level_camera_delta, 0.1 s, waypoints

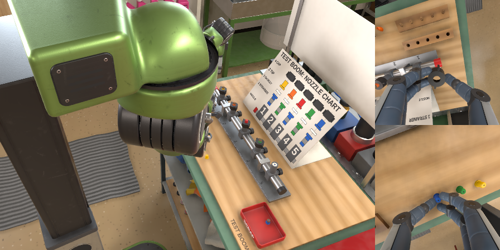R 80 1012 948, 1 99 -16, 7 -16 -98, 2, tips 0 -11 145, 12 12 147, -12 5 146. L 149 860 1221, 0 100 0, 0 0 100, 23, tips 0 21 145, 12 -19 146, -12 -20 146. Base. Camera 1904, 2 70 71, 100 -3 0

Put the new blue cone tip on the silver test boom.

R501482500500500500498t500508497i500491497m500497498 L500500500500501500486t500478491i500518493m500520492 B500500500
